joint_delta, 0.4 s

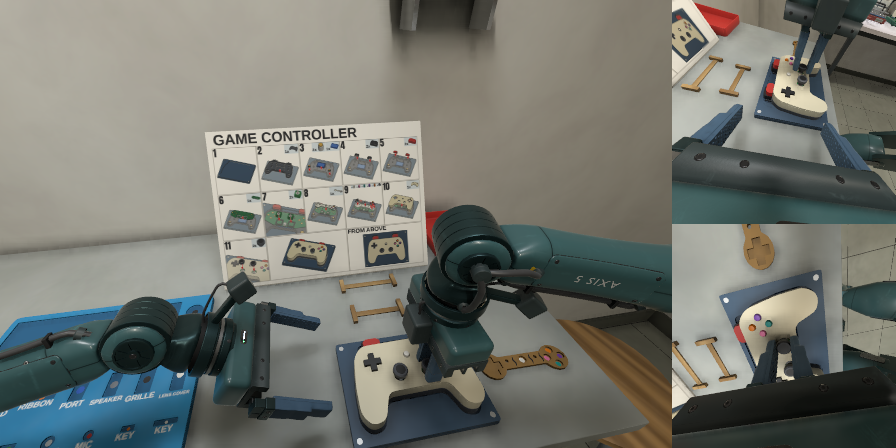R joints 77 42 -79 128 -96 98 -16, 338 -128 56, 0 0 -100, -99 -17 0, 19. L joints 44 57 -65 133 80 -36 -20, 338 28 63, 14 -85 -50, -99 -16 0, 110. Torso joints 253. Base. Head 0 36. Camera 117 0 447, 81 0 -58, 0 -100 0

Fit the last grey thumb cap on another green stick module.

R504500503501505503501492 L500500500500499500500500 B500500500
